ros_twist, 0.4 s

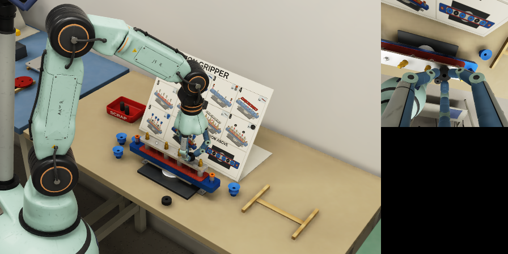R 335 -97 977, 0 1 -100, 0 -100 -1, 21, tips 0 -19 146, 15 8 145, -16 10 146. Base. Camera -428 -1112 1966, 49 65 -58, 81 -59 2

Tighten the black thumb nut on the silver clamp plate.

twist: {linear: {x: 0.001, y: 0.000, z: -0.001}, angular: {x: 0.00, y: 0.02, z: -2.26}}
gripper: {position: 0.006}
thumb: {thumb_x: 0.000, thumb_y: 0.000, thumb_z: 0.000}
index: {index_x: 0.006, index_y: -0.004, index_z: 0.001}
middle: {middle_x: 0.003, middle_y: 0.003, middle_z: 0.000}
cmd_vel: {linear: {x: 0.000, y: 0.000}, angular: {z: 0.000}}
